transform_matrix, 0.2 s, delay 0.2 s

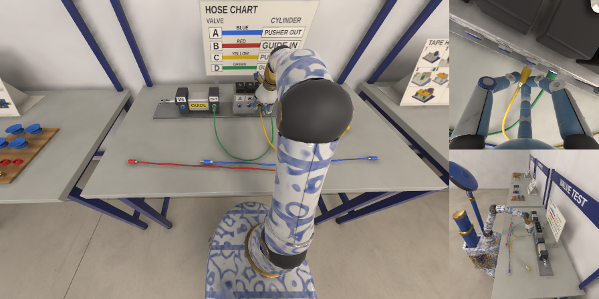R 581 -16 69, 29 1 -96, -5 -100 -3, 8, tips 0 -15 146, 5 9 143, -6 7 142. Base. Head 0 53. Camera 14 151 505, 61 0 -79, 0 -100 0
matrix: 0.955 -0.048 0.294 0.581 -0.055 -0.998 0.014 -0.016 0.293 -0.030 -0.956 0.069; gripper: 0.008; thumb: 0.000 -0.015 0.146; index: 0.005 0.009 0.143; middle: -0.006 0.007 0.142
base: 0.000 0.000 0.000
head: 0.001 0.918

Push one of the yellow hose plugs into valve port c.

matrix: 0.950 -0.039 0.311 0.588 -0.047 -0.999 0.017 -0.016 0.310 -0.030 -0.950 0.069; gripper: 0.010; thumb: 0.000 0.009 0.132; index: -0.014 -0.008 0.126; middle: 0.013 -0.007 0.127
